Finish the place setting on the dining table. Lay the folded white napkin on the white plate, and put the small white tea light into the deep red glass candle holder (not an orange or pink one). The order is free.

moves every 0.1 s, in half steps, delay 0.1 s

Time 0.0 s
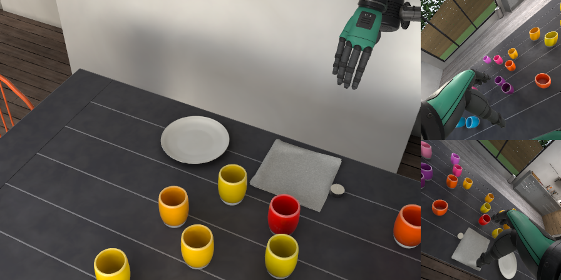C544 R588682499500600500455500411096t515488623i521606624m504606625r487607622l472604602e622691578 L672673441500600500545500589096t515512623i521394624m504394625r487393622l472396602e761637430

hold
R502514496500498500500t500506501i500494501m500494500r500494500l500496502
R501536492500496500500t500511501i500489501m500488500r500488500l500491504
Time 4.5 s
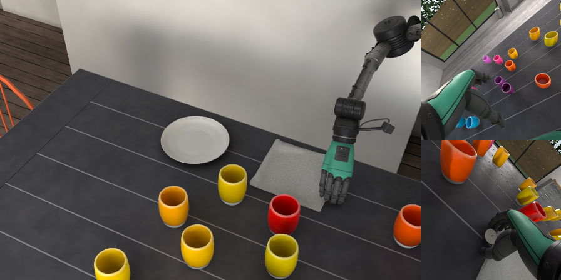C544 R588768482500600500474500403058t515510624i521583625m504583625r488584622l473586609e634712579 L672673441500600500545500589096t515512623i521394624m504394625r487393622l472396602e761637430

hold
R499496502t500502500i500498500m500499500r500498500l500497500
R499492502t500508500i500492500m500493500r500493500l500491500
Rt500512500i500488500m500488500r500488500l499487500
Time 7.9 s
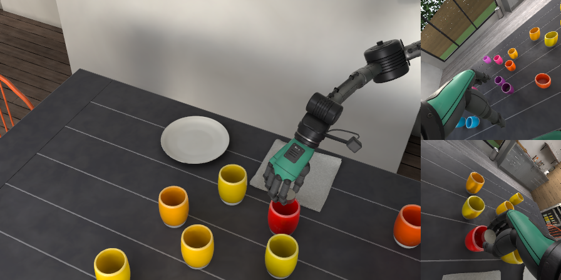C544 R548738453500600500427500432032t515523624i521569626m504571625r488564622l472566609e616703536 L672673441500600500545500589096t515512623i521394624m504394625r487393622l472396602e761637430

hold
R499506497
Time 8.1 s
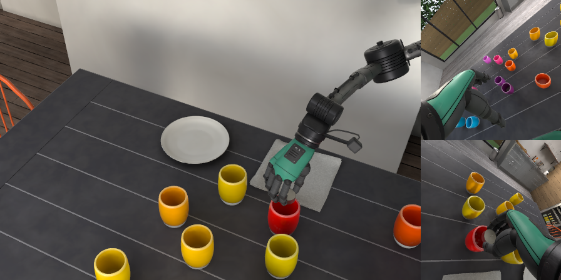C544 R548738453500600500427500432032t515523624i521569626m504571625r488564622l472566609e617703537 L672673441500600500545500589096t515512623i521394624m504394625r487393622l472396602e761637430

R498516495
R498522495
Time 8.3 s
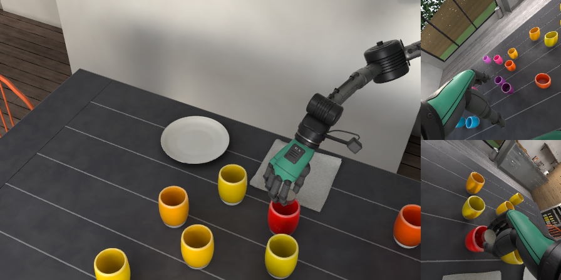C544 R548739453500600500427500432032t515523624i521569626m504571625r488564622l472566609e617703536 L672673441500600500545500589096t515512623i521394624m504394625r487393622l472396602e761637430

R499522497
R500516500
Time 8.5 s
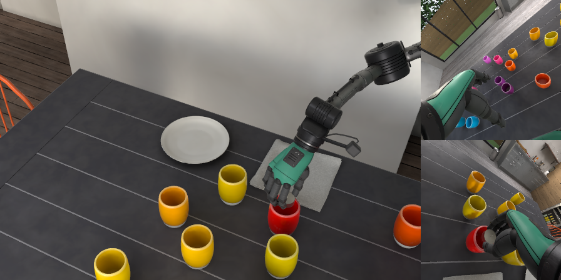C544 R548741452500600500427500432032t515523624i521569626m504571625r488564622l472566609e617704535 L672673441500600500545500589096t515512623i521394624m504394625r487393622l472396602e761637430

R500506500
hold
